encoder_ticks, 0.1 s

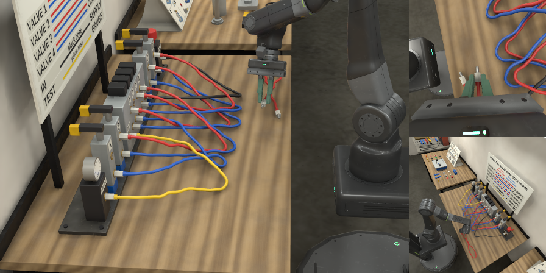R joints 28 21 99 26 71 -120, 388 -133 53, 7 43 -90, 99 -15 0, 15. Torso joints 324. Base. Camera 302 1563 1025, 13 -83 -54, -99 -13 -5
2361,2291,3171,2343,2852,683,15,324,0,0,2048

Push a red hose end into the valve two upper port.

2361,2281,3164,2341,2869,689,0,324,0,0,2048
